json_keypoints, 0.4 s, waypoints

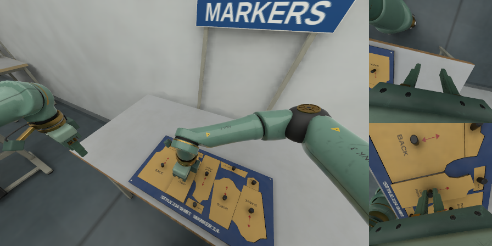R 392 -3 37, 0 0 -100, 90 -44 0, 13. L 423 381 157, 0 0 -100, 44 90 0, 49. Base. Camera 172 1 523, 73 1 -68, 1 -100 0
{"right": {"points": [391.6, -3.6, 157.1, 376.9, 4.0, 37.1, 406.3, -10.4, 37.1]}, "left": {"points": [422.8, 381.4, 276.7, 437.7, 412.3, 156.7, 407.8, 350.4, 156.7]}, "base": [0.0, 0.0, 0.000]}

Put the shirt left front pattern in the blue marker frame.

{"right": {"points": [392.1, -2.9, 154.2, 383.0, 1.8, 34.2, 401.0, -6.9, 34.1]}, "left": {"points": [422.8, 381.3, 276.8, 437.7, 412.1, 156.7, 407.7, 350.3, 156.8]}}
